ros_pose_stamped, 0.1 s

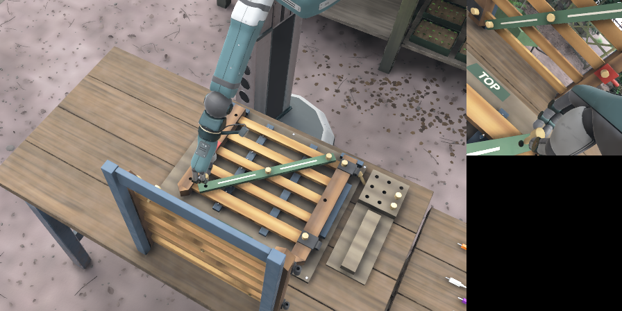R 263 -666 111, -1 1 -100, 28 -96 -1, 10, tips 15 34 124, 24 60 125, 7 59 125. Base. Camera 846 -1114 1397, -38 37 -85, 70 72 0
pose: {position: {x: 0.2628, y: -0.6661, z: 0.1111}, orientation: {x: -0.990, y: -0.139, z: 0.002, w: 0.004}}
gripper: {position: 0.0101}
thumb: {thumb_x: 0.0154, thumb_y: 0.0340, thumb_z: 0.1238}
index: {index_x: 0.0235, index_y: 0.0595, index_z: 0.1254}
middle: {middle_x: 0.0066, middle_y: 0.0587, middle_z: 0.1248}
base: {forward: 0.0000, left: 0.0000, turn_left: 0.000}

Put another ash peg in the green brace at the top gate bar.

pose: {position: {x: 0.2613, y: -0.6664, z: 0.1114}, orientation: {x: -0.990, y: -0.140, z: 0.002, w: 0.003}}
gripper: {position: 0.0000}
thumb: {thumb_x: 0.0154, thumb_y: 0.0390, thumb_z: 0.1228}
index: {index_x: 0.0235, index_y: 0.0565, index_z: 0.1244}
middle: {middle_x: 0.0056, middle_y: 0.0567, middle_z: 0.1238}
base: {forward: 0.0001, left: 0.0000, turn_left: 0.000}
